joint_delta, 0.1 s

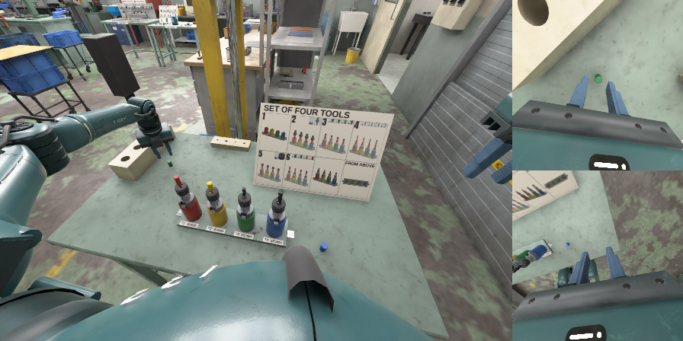R joints 113 68 -90 110 -75 107 -129, 393 -323 1103, 0 -1 -100, -12 -99 1, 31. L joints 78 50 -92 49 -94 71 -141, 575 494 849, 10 9 -99, 62 -78 0, 33. Torso joints 395. Base. Head 12 46. Camera 108 17 1324, 68 14 -72, 21 -98 0

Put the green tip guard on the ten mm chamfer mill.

L488491498486496485509500 B500500500 E500500
